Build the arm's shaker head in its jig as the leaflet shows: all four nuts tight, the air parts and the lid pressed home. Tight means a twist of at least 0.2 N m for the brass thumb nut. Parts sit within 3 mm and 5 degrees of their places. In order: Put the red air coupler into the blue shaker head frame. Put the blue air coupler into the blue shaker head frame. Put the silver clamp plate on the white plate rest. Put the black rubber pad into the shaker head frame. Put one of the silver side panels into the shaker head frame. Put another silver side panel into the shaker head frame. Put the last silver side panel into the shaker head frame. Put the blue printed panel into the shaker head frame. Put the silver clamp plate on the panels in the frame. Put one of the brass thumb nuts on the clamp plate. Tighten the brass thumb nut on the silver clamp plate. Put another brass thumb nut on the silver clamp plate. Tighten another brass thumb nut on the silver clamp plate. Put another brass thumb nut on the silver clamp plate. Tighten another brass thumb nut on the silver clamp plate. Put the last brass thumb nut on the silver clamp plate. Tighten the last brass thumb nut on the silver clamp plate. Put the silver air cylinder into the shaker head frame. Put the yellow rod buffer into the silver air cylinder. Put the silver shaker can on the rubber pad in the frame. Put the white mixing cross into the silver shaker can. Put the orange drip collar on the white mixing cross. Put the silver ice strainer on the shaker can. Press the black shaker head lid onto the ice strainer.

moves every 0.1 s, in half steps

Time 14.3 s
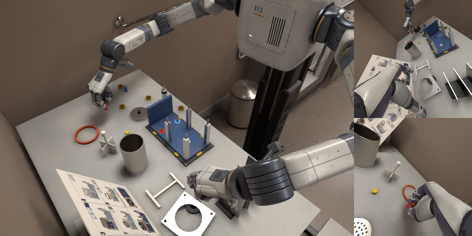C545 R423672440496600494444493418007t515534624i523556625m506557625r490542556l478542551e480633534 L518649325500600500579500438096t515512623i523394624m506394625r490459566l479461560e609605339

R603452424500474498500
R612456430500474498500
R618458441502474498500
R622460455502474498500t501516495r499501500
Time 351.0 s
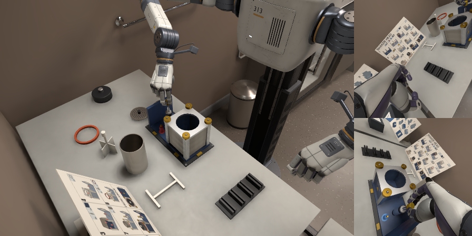C545 R487658428500600499481499402009t515533624i524556625m506558625r490542556l478542551e467591529 L579645337500600500597500524020t517477606i517428608m506456574r490460566l478461559e682593360

R500504500
hold
hold
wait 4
R502508500
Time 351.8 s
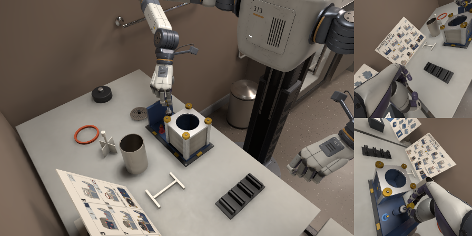C545 R487659428500600499481499402009t515533624i524556625m506558625r490542556l478542551e467591529 L579645337500600500597500524020t517477606i517428608m506456574r490460566l478461559e682593360

R502516500e498500498
R500520500
R500516498
hold
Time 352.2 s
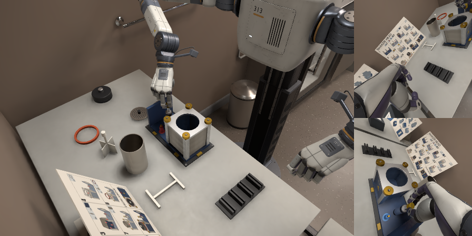C545 R487662428500600499481499402009t515533624i524556625m506558625r490542556l478542551e467592528 L579645337500600500597500524020t517477606i517428608m506456574r490460566l478461559e682592360

R500504500
hold
hold
R500506500t502520493i498490496m500491496r500501500
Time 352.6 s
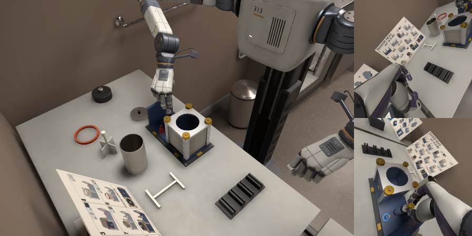C545 R487663428500600499481499402009t515533624i524556625m506558625r490542556l478542551e467592528 L579645337500600500597500524020t517477606i517428608m506456574r490460566l478461559e682592360

R500510500t502521493i498489496
R500514500
R500514500
R500514500500500500500
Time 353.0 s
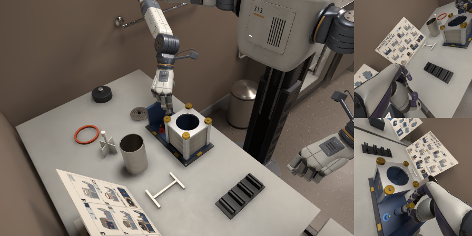C545 R487664427500600498481499402008t515533624i524555625m506558625r490543556l478542551e467593528 L579645337500600500597500524020t517477606i517428608m506456574r490460566l478461559e682592360

Rt503521492
R500502500
R500494500
R500492500
